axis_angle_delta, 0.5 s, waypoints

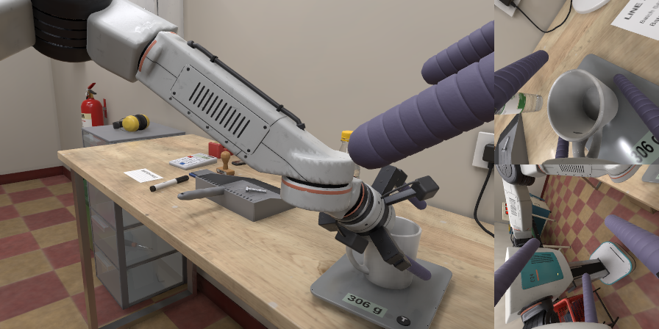R 439 -175 371, -7 82 -57, 98 -6 -21, 116. L 828 -29 82, 82 -12 -57, -41 -81 -41, 116. Camera 278 -269 358, 63 72 -28, 76 -65 3

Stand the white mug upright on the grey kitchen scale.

right position: 0.0 0.0 0.0; rotation: -0.67 -0.74 0.01 0.1
left position: -4.3 0.7 5.0
